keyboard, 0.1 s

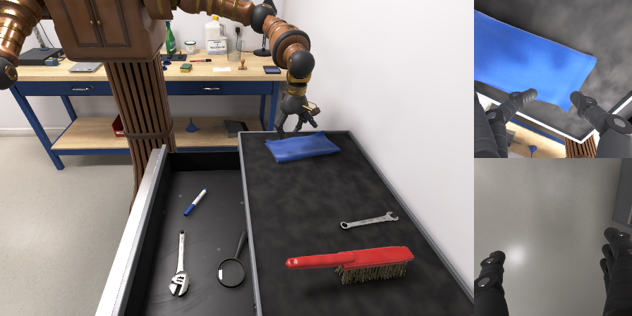R -686 393 394, 0 100 0, 100 0 6, 126, tips 0 -75 145, 23 74 147, 0 74 147, -23 74 147. L 191 468 717, 0 100 -2, -84 -1 -54, 43, tips 0 32 145, 23 -102 130, 0 -28 146, -23 -99 132. Camera 708, 1 63 77, 100 -2 0

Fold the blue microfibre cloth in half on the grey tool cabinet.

L> d16 f2 w6 q4 x23 middle 0 -2 1
